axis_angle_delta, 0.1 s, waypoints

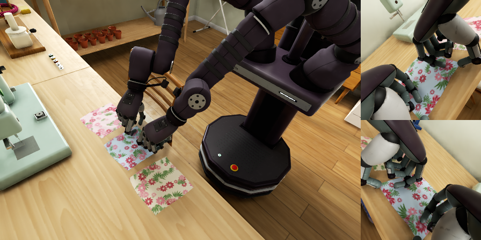R 719 -174 764, -2 4 -100, 89 45 0, 11, tips 16 22 122, 16 62 123, 6 35 80, -9 32 70, -22 32 63. L 711 -70 764, -2 -5 -100, -93 37 0, 11, tips 16 -23 122, 16 -61 123, 7 -35 80, -9 -32 70, -22 -32 63. Camera 960 271 1335, -50 -48 -72, -75 66 7

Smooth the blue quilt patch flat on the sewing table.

right position: 0.0 -0.1 -1.0; rotation: 0.02 0.08 1.00 0.7; gripper: 1.2; thumb: 0.1 -0.1 0.1; index: 0.0 0.0 0.0; middle: 0.0 0.0 0.0; ring: 0.0 0.0 0.0; little: 0.0 0.0 0.0
left position: -0.3 0.0 -1.0; rotation: -0.12 -0.68 0.72 0.4; gripper: 1.0; thumb: 0.0 0.0 0.0; index: -0.1 0.0 0.0; middle: 0.0 0.0 0.0; ring: 0.0 0.0 0.0; little: 0.0 0.0 0.0
